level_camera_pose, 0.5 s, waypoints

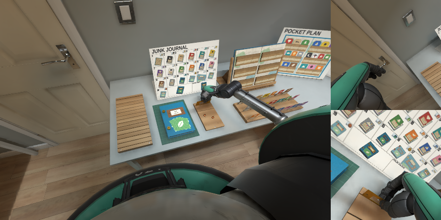R 240 556 449, 0 100 0, -24 0 97, 0, tips 15 41 124, 24 53 125, 6 54 125, -10 40 64, -21 39 57. L -363 72 242, 0 100 0, 25 0 -97, 96, tips 15 12 123, 21 -106 124, 4 -106 125, -13 -107 122, -28 -104 102. Base. Head -14 54. Camera 579, 1 83 56, 100 -1 0
R560639362500600500476500597000t500500500i500500500m500500500r500500500l500500500 L409518311500600500525500403096t500500500i500500500m500500500r500500500l500500500 B500500500 E500500

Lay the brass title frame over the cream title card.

R550631360504598481475519595000t501508497i499495498m500496498r500500496l500501496 L409518310
